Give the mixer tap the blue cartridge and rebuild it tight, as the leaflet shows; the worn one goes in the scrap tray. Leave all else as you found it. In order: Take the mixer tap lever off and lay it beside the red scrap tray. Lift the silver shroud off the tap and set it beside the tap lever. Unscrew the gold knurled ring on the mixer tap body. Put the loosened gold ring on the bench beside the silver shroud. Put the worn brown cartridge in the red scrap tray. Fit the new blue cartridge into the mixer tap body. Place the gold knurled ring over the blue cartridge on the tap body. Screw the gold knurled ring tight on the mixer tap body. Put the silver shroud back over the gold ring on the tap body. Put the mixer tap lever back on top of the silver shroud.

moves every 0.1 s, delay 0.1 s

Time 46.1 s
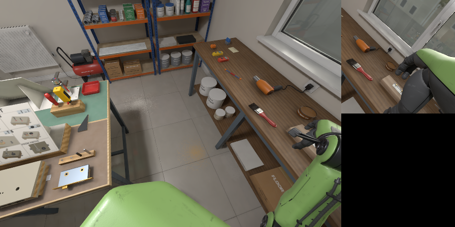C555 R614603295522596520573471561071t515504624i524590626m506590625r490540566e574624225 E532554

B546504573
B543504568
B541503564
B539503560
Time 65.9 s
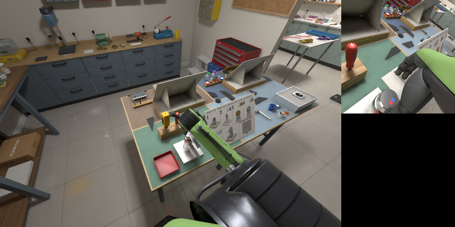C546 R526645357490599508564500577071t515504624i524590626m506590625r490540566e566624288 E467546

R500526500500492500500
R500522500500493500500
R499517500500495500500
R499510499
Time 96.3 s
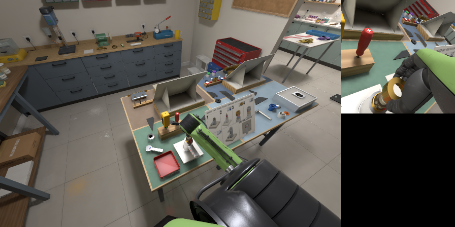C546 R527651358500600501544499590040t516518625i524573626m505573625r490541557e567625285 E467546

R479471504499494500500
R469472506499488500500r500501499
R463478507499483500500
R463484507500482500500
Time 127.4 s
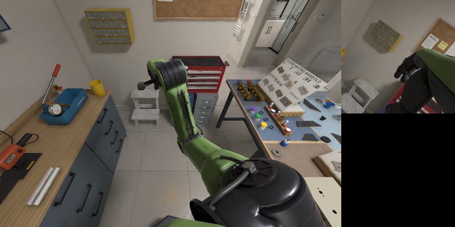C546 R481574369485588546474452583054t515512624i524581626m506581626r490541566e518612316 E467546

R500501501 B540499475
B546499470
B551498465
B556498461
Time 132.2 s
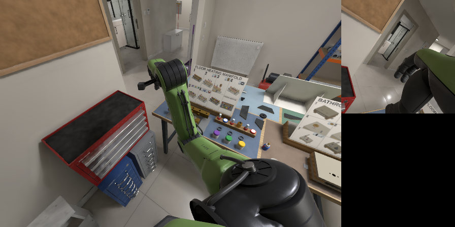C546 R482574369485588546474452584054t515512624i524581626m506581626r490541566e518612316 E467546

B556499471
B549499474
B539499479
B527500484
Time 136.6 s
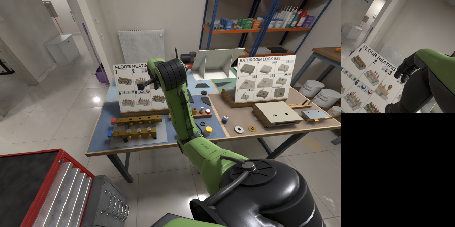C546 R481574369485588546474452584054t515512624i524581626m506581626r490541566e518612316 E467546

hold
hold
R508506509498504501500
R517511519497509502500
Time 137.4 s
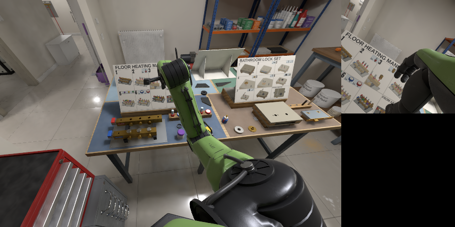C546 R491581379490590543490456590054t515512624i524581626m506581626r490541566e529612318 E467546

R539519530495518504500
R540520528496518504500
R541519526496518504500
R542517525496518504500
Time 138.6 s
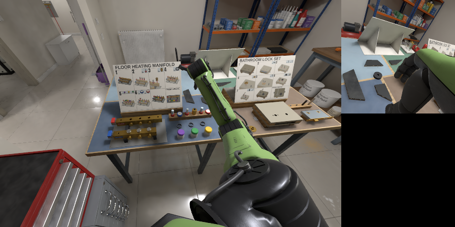C546 R542605407500596529565478573054t515512624i524581626m506581626r490541566e559602320 E467546

R540521504496518504500
R539522502496518503500
R538522499497518503500
R536523497497518503500
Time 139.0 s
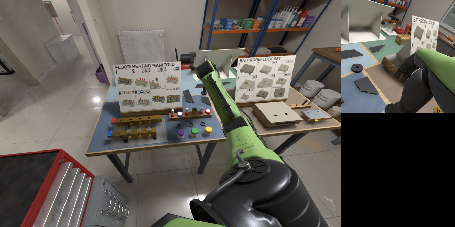C546 R559614409501597523583486554054t515512624i524581626m506581626r490541566e562599320 E467546

R535523494496519503500
R533523492496519503500
R531523490496518503500
R529524489495518503500
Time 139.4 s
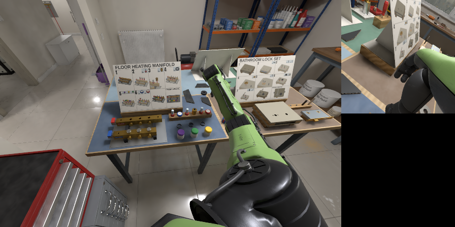C546 R574624407502598517595493530054t515512624i524581626m506581626r490541566e564597321 E467546

R528525486495518503500
R525526483495518502500
R522525481494517502500
R519524480494516502500
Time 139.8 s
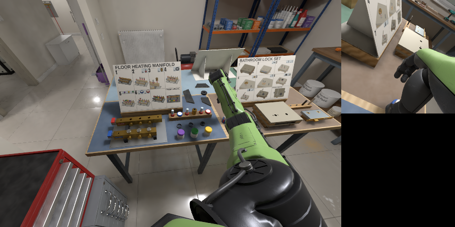C546 R585635401501600510600498504054t515512624i524581626m506581626r490541566e563595322 E467546

R515521481495514501500
R511518483495512501500
R506510489
R501503496499502500500
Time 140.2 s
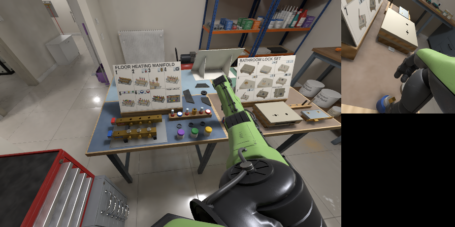C546 R592644393500600502599500483054t515512624i524581626m506581626r490541566e562594323 E467546

hold
hold
R497509496500501500500
R495520494500502500500
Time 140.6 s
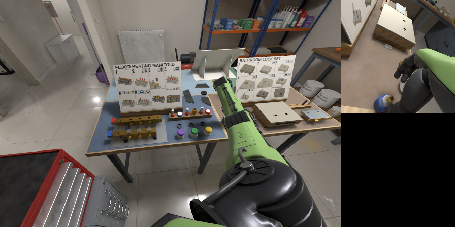C546 R592645393500600501598500481054t515512624i524581626m506581626r490541566e562595323 E467546

R496529495500499500500
R499530498500495500500
R499527499500493500500
R499520500500493500500
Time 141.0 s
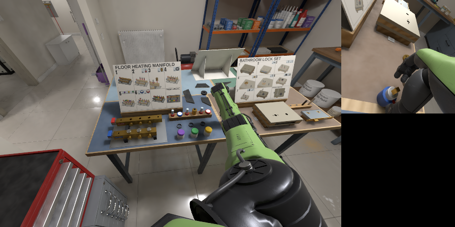C546 R591656391500600500599500483054t515512624i524581626m506581626r490541566e561598321 E467546

R499511500
hold
hold
Rt500504500i500496500m500495500
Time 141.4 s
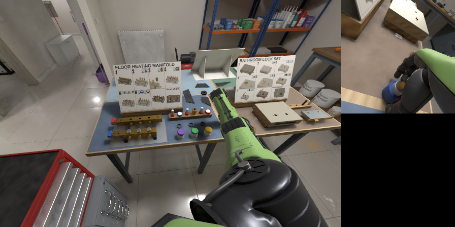C546 R591661391500600500599500489054t515512624i524581626m506581626r490541566e560600320 E467546

Rt500505500i500495500
Rt500505500i500495500m500495500
Rt500504500i500494500m500495500
Rt500504500i500494500m500495500
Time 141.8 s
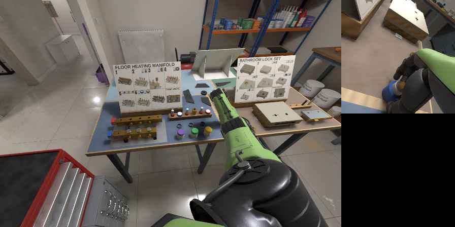C546 R591661391500600500599500489044t515517624i524576626m506576626r490541566e560600320 E467546

Rt500504500i500494500m500495500
Rt500504500i500494500m500494500
Rt500504500i500494500m501495500
Rt500504500i500494500m501494500
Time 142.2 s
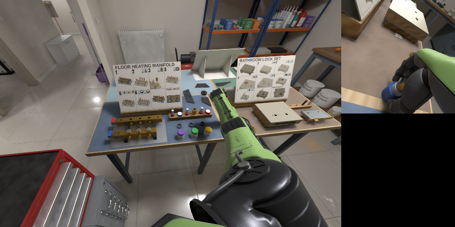C546 R591661391500600500599500489033t515521624i524569626m506569626r490541566e560600320 E467546

Rt500499500m500494500
Rt500504499i499497499m500498499
Rt501513497i499494498m499496497r500500498
R500500500t502522495i499492497m500494496r500500497
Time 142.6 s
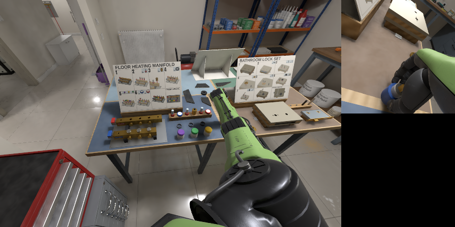C546 R591661391500600500599500489030t515520624i524565626m506566626r490541566e560600320 E467546

Rt502522495i499491497m500492497
Ri498490497m500491497r500500497
Ri498489497r500500497
R500498500
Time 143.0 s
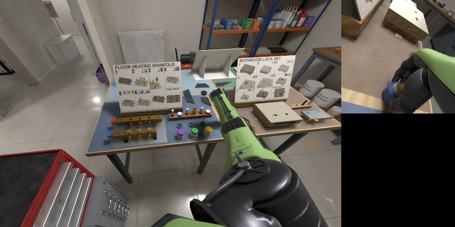C546 R591661391500600500599500489028t515523624i524566625m507566625r490541562e560600320 E467546

R499490500500502500500r500500497
R499481500500505499500
R500472500500507499500
R500469499500507500500r500501497
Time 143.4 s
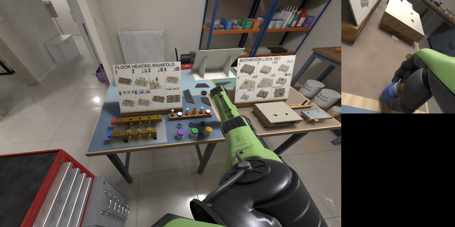C546 R590656391501600501599500484028t515523624i524566625m506566625r490541559e560599320 E467546

R500479499500505500500
R500492499
Rr500501499
hold
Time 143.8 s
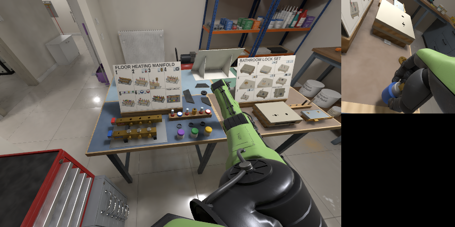C546 R591649391501600501598499479028t515523624i524566625m506566625r490542556e562597322 E467546

hold
R500496499e500496500
R499489499e500489500
R499482500e500482500
R500476499e500478500
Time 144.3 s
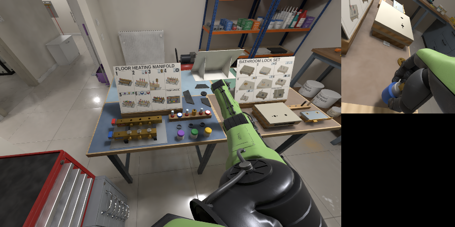C546 R590649391501600500598499479028t515523624i524566625m506566625r490542556e561598322 E467546

R500471499e501476501
R500470499e501475501
R500475500e500476500
R500477500e500477500
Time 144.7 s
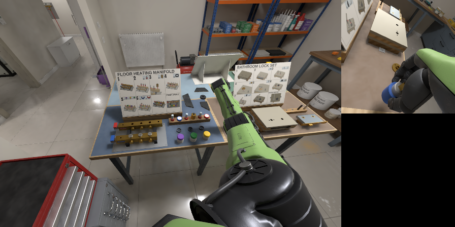C546 R590647391501600500598499478028t515523624i524566625m506566625r490542556e562598322 E467546

R500477499e500477500
R500476499e500477500
R500476499e500477500
R500477500e500477500
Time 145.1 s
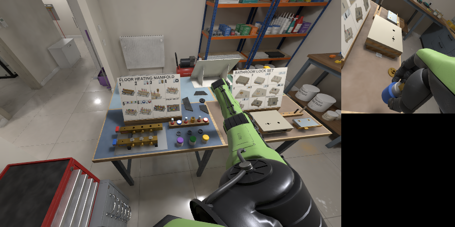C546 R591648391501600500598499479028t515523624i524566625m506566625r490542556e562598322 E467546

R499481500e499478500
R499487499e499483500
hold
hold
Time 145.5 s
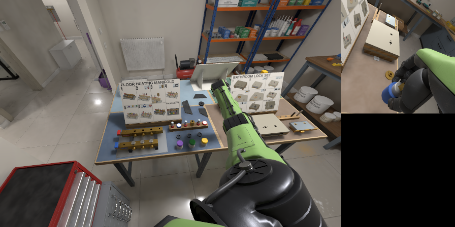C546 R591649391501600500598499479028t515523624i524566625m506566625r490542556e562597322 E467546

hold
hold
hold
R495496504501495500500
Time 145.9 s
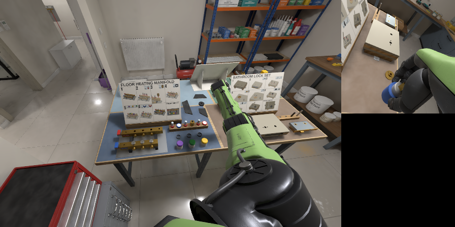C546 R590650390501600500598499479028t515523624i524566625m506566625r490542556e561597322 E467546

R490493509502490499500t503520495r500501500
R485491512503485498500
R482490513504483498500
R478490513504483498500
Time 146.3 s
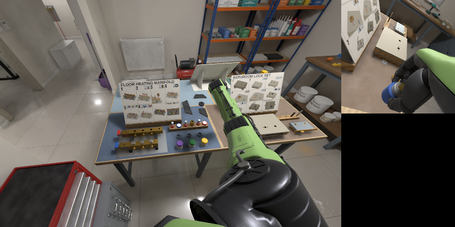C546 R586647395502600504600498495028t515523624i524566625m506566625r490543556e562599320 E467546

R476490511503483499500
R474490509502482498500
R473490508503482498500
R471490505503482498500
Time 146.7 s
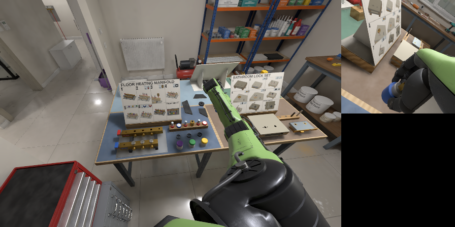C546 R576643399503600509598495520028t515523624i524566625m506566625r490543556e563602317 E467546

R469490503502482498500
R468490501502482498500
R467490499502482498500
R466490498501482498500
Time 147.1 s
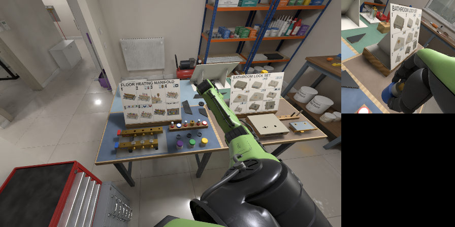C546 R564638400503599513589491545028t515523624i524566625m506566625r490543556e564606314 E467546

R466490496501482498500
R465490494502482498500
R464490492502482498500
R464490489501482498500
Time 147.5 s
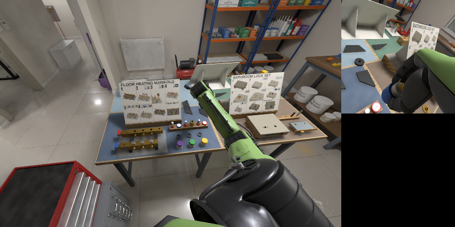C546 R550634398503599517574487566028t515523624i524566625m506566625r490543556e564609311 E467546

R464489487501482498500
R464489485502482498500
R463489484502482498500
R462489482501482498500
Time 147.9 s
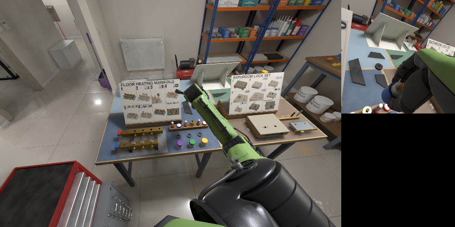C546 R535629393502598520554482583028t516523624i524566625m506566625r490543556e562613308 E467546

R461488480501482498500
R462487478502482498500
R463487476502482498500
R464486474502482498500
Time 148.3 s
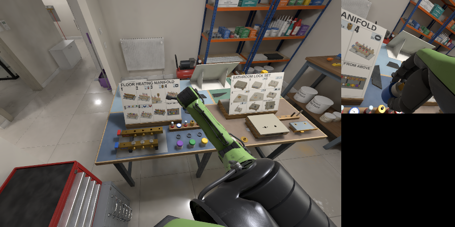C546 R519624385500597523530478593028t516523624i524566625m506566625r490543556e558618304 E467546

R464485473502482498500
R463482472503482498500
R462479472503482498500
R462478471502482498500
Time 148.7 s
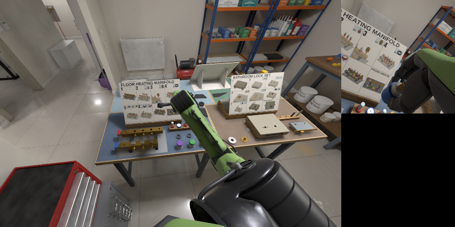C546 R504617374497596526504474596028t516523624i524566625m506566625r490543556e551623301 E467546

R463478471502483499500
R466479473502484499500
R471482477502486499500
R482489486501491499500
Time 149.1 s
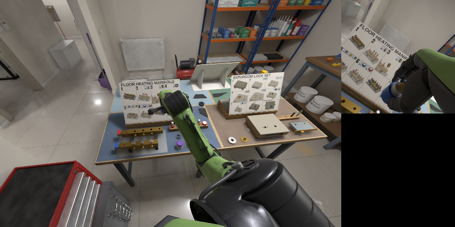C546 R490608362493596528480471593028t516523624i524566625m506566625r490543556e537627299 E467546

hold
hold
hold
hold
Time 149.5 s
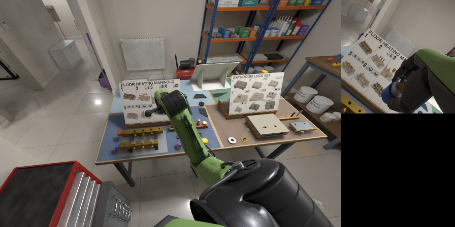C546 R487606360492595529474470592028t516523624i524566625m506566625r490543556e531627299 E467546

Rt502521494m499492498
R499500499
hold
hold
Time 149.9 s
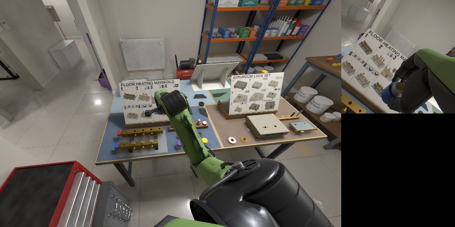C546 R487606360492596528475470592027t516524624i524566626m506566626r490543556e531627299 E467546

hold
B497500504
B491500511
B484500520
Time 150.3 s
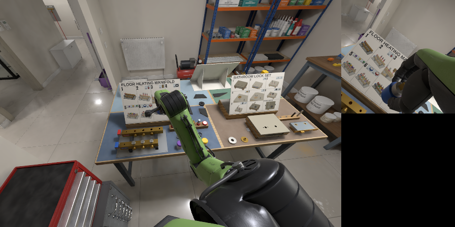C546 R487606360492596528475471592027t516524624i524566626m506566626r490543556e531627298 E467546

R500498497t501520495 B478499529
R500498497 B472499537
B466499543
B460498550
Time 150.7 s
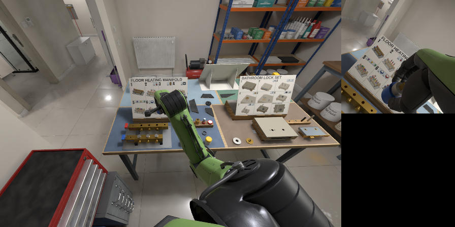C546 R486606360492596528474471592027t515524624i524566626m506566626r490543556e531627300 E467546

R500500499 B454498558
B450497563
R500499498 B446497568
R500499499500500500500 B443496574
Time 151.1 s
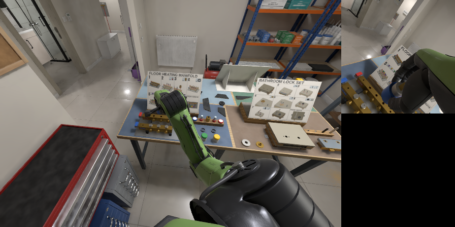C546 R486606360491596528474471592027t515524624i524566626m506566626r490543556e531627300 E467546

B439496578
B436495581
B434495582
B433495584
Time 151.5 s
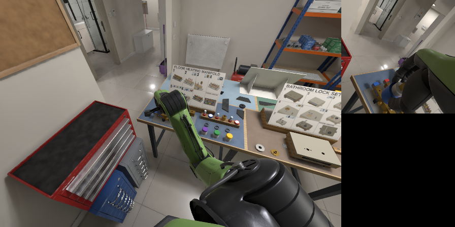C546 R486606360492596528474471592027t515524624i524566626m506566626r490543556e531627301 E467546

B433495584
R500500500 B433494586
B434494584
B435494582
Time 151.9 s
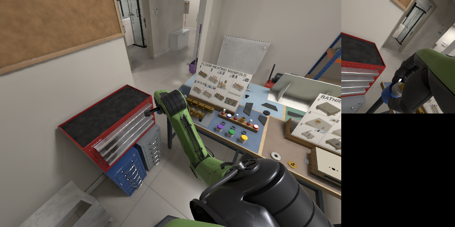C546 R486606360491596528474471592027t515524624i524566626m506566626r490543556e531627301 E467546

B436495578
B439495575
B442496572
B446496567
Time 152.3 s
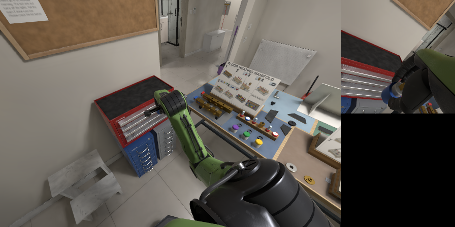C546 R486606360491596528474471592027t515524624i524566626m505566626r490543556e531627301 E467546

B450496562
R500500501 B455497557
B461497548
B467498541
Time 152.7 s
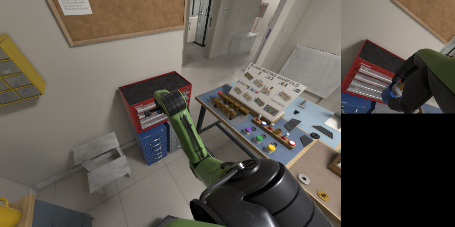C546 R486606360492596528474471592027t515524624i524566626m505566626r490543556e530627301 E467546

R500501502 B472498534
B478498525
R500501501 B485499517
B492499509
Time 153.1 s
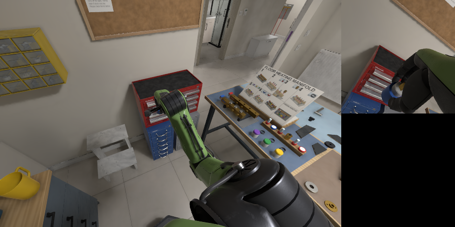C546 R486606360492596528474471592027t515524624i524566626m505566626r490543556e530627300 E467546

B497499504
B497499503
B494499504
B490499505
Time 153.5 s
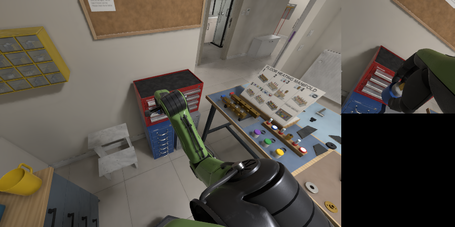C546 R486607360492596528474471592027t515524624i524566626m505566626r490543556e531627298 E467546

B486499504
B481499504
B477499504
B474499504
